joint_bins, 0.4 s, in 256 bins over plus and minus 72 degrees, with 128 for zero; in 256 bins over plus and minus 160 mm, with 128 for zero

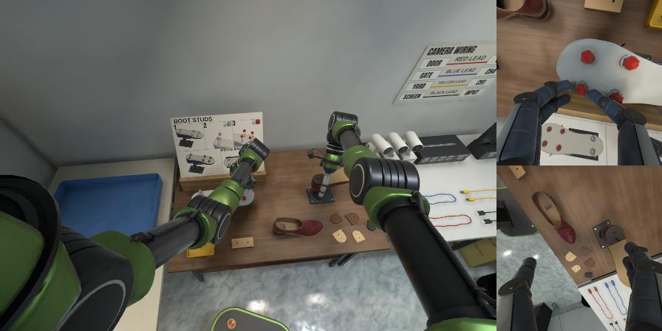R joints -9 62 12 6 -114 10, 673 -116 1089, 0 0 -100, 100 0 0, 126, tips 0 -75 146, 12 74 147, -12 74 147. L joints -7 32 49 -30 -100 -57, 625 196 969, 4 -7 -100, -42 90 -8, 25, tips 0 22 145, 12 -20 146, -12 -20 146. Torso joints 844. Base. Camera 109 21 1841, 58 17 -80, 28 -96 0

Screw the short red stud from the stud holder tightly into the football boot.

128 128 128 128 128 128 255 128 128 128 128 128 128 128 128 128 135 139 107 173 119 208 51 128 128 128 128 128 128 128 128 128 128 128 128 128
